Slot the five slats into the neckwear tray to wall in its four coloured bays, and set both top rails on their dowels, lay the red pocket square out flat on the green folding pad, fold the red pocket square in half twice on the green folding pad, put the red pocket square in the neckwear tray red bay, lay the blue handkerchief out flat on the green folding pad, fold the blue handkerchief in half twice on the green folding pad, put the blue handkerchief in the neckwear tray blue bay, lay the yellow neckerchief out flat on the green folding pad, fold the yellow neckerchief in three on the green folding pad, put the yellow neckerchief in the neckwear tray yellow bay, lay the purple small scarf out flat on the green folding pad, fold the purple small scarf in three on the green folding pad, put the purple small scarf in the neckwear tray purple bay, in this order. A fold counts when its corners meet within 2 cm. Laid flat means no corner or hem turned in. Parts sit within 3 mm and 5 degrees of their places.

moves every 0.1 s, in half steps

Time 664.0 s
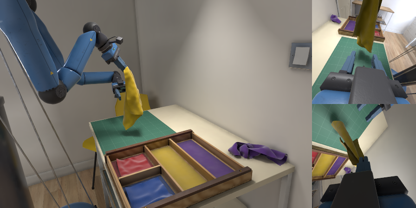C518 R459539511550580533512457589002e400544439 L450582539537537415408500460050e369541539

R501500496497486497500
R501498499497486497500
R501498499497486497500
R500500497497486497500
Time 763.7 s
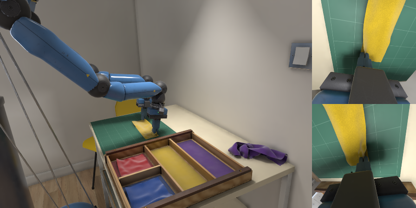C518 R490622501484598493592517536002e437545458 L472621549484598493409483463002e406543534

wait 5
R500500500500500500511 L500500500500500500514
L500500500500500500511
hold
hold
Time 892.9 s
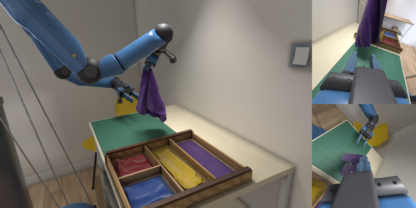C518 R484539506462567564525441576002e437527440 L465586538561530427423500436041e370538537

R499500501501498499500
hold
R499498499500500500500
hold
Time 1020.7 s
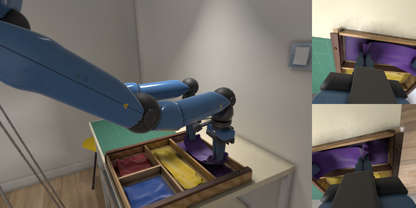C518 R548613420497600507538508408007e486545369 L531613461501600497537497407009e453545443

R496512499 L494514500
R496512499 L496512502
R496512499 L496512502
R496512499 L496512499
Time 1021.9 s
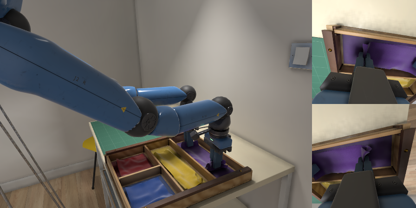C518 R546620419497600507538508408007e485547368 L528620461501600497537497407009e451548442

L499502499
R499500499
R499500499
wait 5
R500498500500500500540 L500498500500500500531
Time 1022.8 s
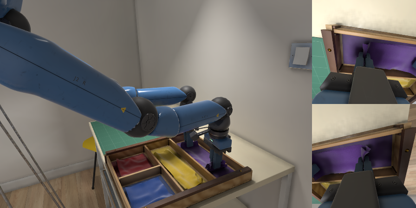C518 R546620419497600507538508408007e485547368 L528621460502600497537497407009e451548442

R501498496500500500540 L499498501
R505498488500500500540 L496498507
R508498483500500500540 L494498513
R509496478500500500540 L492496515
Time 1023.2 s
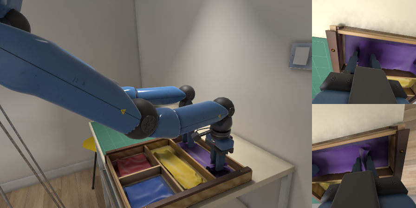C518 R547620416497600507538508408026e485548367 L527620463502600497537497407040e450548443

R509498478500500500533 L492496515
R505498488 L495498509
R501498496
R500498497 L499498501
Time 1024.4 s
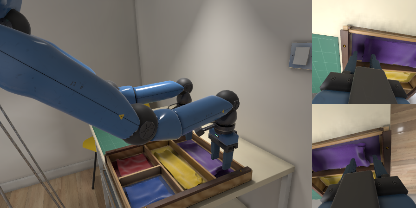C518 R549612413497600507538508408052e484550364 L526612466502600497537497407040e448550444

R499482499 L500482500
R500490500 L500490500
R500496500
hold
hold
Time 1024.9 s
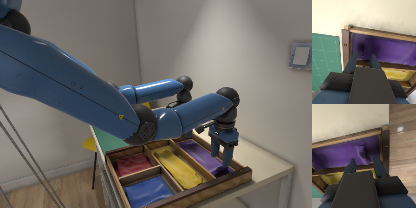C518 R549611412497600507538508408052e484550364 L526611466501600497537497407040e448550444

hold
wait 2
R500498500501494499500 L500500500500506497500
R501498499504488498484 L500498500498512496496
R501498499506482497500 L499498501497518494500
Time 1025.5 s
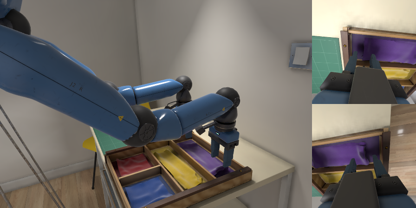C518 R549610412497600509544509410052e484551363 L526610466503600496531495405040e448551444

R503498497507476495500 L500498503498522493500
R503498497510472495500 L500498503498526490506
R501498496510470495500 L499498501497528489500
R503498497508470494500 L497498503495530490500
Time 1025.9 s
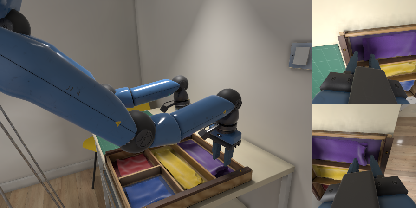C518 R550610412499599515562513423036e483553361 L526610466509599492511491401036e445553445

R501498499508472494500 L499498504497530492500
R501496499510470495500 L500498503498528490500
R501496496510470495500 L499498501497528489500
R501496496511470494500 L499498501497528489500
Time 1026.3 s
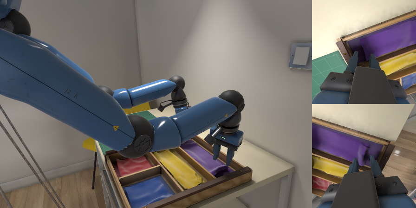C518 R550610411499598521577514437036e482555358 L526610467514598488490489401036e442555446

R501498496511470494500 L500496503497528489500
R501498496508472494500 L499498504497528492500
R501498499508472494500 L499498504497530492500
R501498499510470495500 L499498501497530489500
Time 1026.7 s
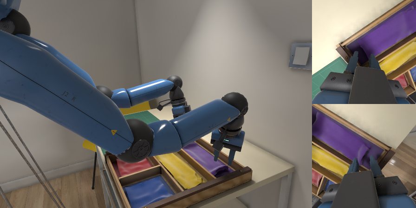C518 R550609410497596528591514460036e482556356 L526609468518596481465488407036e441555448

R501498496510470495500 L499498501497528489500
R501496496508470494500 L497496503497528492500
R501496496508470494500 L497496503497528492500
R501496496510470495500 L499498501497528489500
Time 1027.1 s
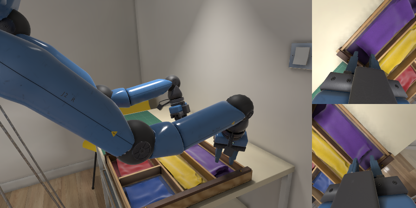C518 R551609409494594534598512483036e483556354 L525609468521594474445490417036e440555450

R501496496510472495500 L499498501497528489500
R500498497510472495500 L497496503497530492500
R500498497510470495500 L496496502497530492500
R501496496508470494500 L497496503497528489500
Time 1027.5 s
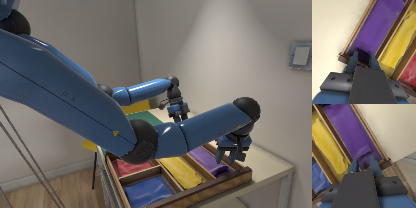C518 R551608409489592539599509507036e484555353 L525609469521592467427492432036e441554452

R500496494508470494500 L499496501497528489500
R498498496510470495500 L499496501497528489500
R501496496510472495500 L496496502497528492500
R501496496508474494500 L496498502497526492500
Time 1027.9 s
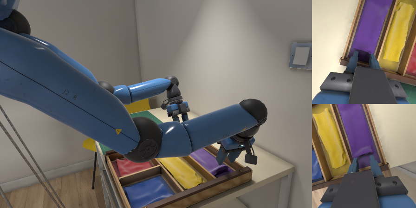C518 R551607408484589542596503529036e487554352 L524608469520589460414497450036e442552455

R501498496507478495500 L497498503498522493500
R500498497506484497500 L499498501498516496500
R499498499504490498500 L500498500498510496500
R499498499501494499500
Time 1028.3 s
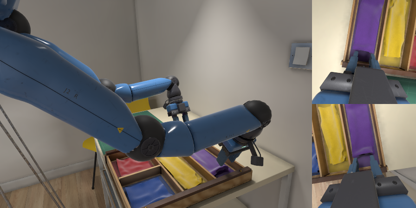C518 R551607407481588544592500540036e488553351 L524608469519588457409500459036e443550457

R500498500
hold
hold
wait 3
R499502499494500497494 L500500497506502503500
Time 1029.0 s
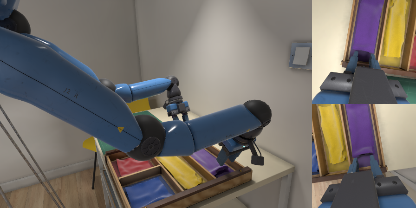C518 R551607407481588543592500540036e488552351 L524608469519588457409500459036e443550457

R500506497488500495500 L500504494512502505500
R501510499483500492500 L502506491516500506500
R501514499477500490504 L502508489519500509500
R499516499473500489500 L504510487523500510500
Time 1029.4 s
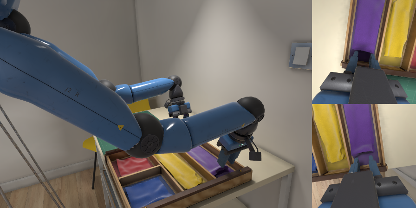C518 R551610407486594531592500540030e487552354 L525609468514593467408500460036e444551453

R500516497471500487500 L504510487526500510500
R501514499470500486500 L504510487526500510500
R501514499471500487500 L502510486526500513500
R500516497475500488500 L502510486526500513500
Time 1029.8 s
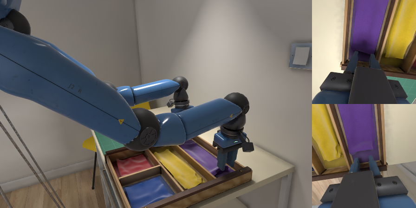C518 R551613407495599512592500540030e485551360 L525611465507598484408500460036e446551446

R500518497481500491500 L504510487523500510500
R500522500488500495500 L502508491516500506500
R499524501 L501508496510500504500
R496518504 L501512499
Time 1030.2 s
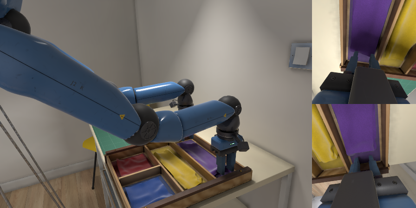C518 R551618406500600500592500540030e485550363 L526614463500600499408500460036e449550442

R495510509 L501512499
R494504513 L499510499
R494502513 L500510500
R494500513 L500512500
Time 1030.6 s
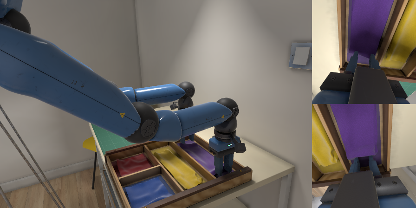C518 R550620409500600500592500540030e485549364 L526616463500600500408500460036e449550442

R494500513 L500510500
R494502513 L499510499
R495504512 L499512499
R496506510 L499512499
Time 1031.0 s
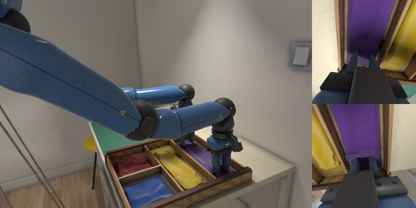C518 R549620411500600500592500540030e485548366 L526619463500600500408500460036e449550442

R495508509 L500510500
R496508507 L500510500
R496506504 L500508500
R497504503 L500504500
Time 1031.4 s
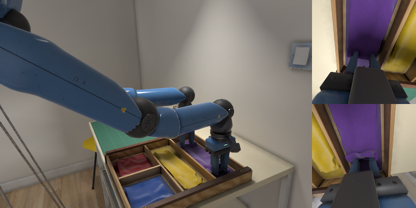C518 R548622413500600500592500540030e485547367 L526621462500600500408500460036e450549442

R497504503 L499506499
hold
L500502500
R500500500
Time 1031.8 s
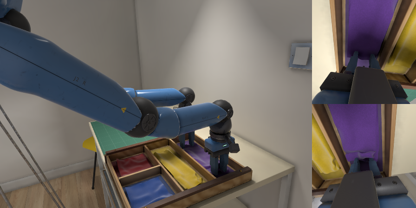C518 R548623414500600500592500540030e485547368 L526622462500600500408500460036e450549442

hold
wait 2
R500502500 L500502500
R500504500 L500504500
R500504500 L500504500
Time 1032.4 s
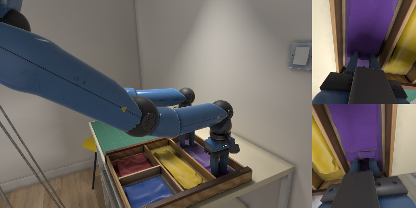C518 R548623414500600500592500540030e485547368 L526623462500600500408500460036e450549442

L500504500
L500504500
R500504500 L500504500
L500504500
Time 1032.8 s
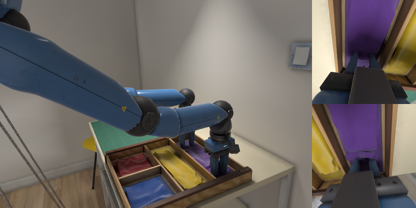C518 R548623414500600501592500540030e485546368 L526623462500600500408500460036e450548442

L500504500
hold
hold
L500506500
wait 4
R500506500
R501506499 L500504500
R501504496
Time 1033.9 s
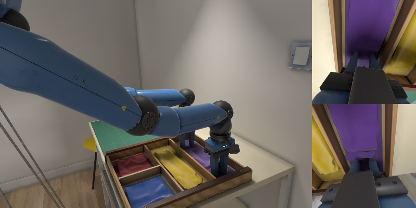C518 R548623414500600501592500540030e486546368 L526623462500600500408500460036e451548442

R504504493
R505506491
R505504491
R505504491
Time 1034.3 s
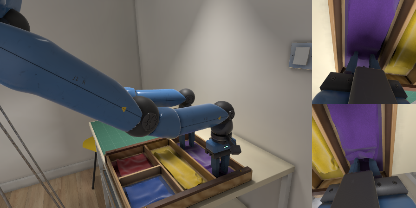C518 R549623412500600501592500540030e486547367 L526623462500600500408500460036e451548443

R505504491
R505504491
R505504491
R505504491
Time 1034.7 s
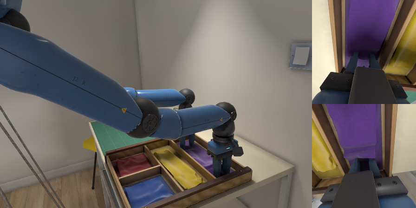C518 R550624411500600501592500540030e486547366 L526623462500600500408500460036e451548442

R505504491
R505504491
R504504490 L500506500
R504504490
